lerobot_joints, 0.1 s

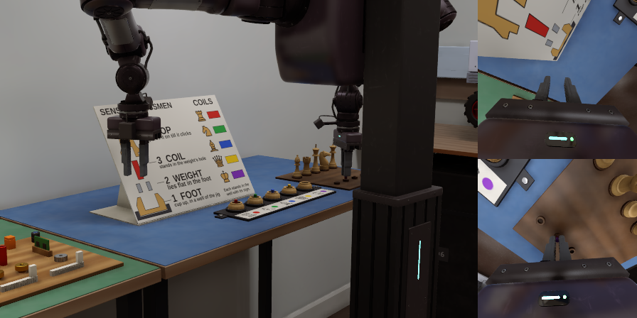R joints 84 80 -123 107 -52 -12 54, 336 -397 30, 0 0 -100, 86 -50 0, 7. L joints 98 76 -120 120 -70 -9 72, 360 326 127, 0 0 -100, -87 -50 0, 28. Torso joints 812. Base. Camera -912 1190 429, 72 -67 -18, -68 -73 0
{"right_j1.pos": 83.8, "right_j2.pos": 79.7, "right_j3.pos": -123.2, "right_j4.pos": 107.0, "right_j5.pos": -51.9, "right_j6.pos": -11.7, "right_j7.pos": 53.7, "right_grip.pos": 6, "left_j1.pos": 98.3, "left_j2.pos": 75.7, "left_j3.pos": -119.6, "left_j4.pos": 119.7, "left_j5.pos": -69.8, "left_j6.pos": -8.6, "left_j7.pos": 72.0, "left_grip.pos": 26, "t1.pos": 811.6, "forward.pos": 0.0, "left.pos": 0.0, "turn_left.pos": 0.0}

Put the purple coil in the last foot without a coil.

{"right_j1.pos": 85.4, "right_j2.pos": 81.5, "right_j3.pos": -121.8, "right_j4.pos": 109.2, "right_j5.pos": -55.0, "right_j6.pos": -11.8, "right_j7.pos": 54.2, "right_grip.pos": 0, "left_j1.pos": 98.3, "left_j2.pos": 75.8, "left_j3.pos": -119.6, "left_j4.pos": 119.7, "left_j5.pos": -69.8, "left_j6.pos": -8.6, "left_j7.pos": 72.0, "left_grip.pos": 26, "t1.pos": 811.6, "forward.pos": 0.3, "left.pos": -0.2, "turn_left.pos": 0.0}
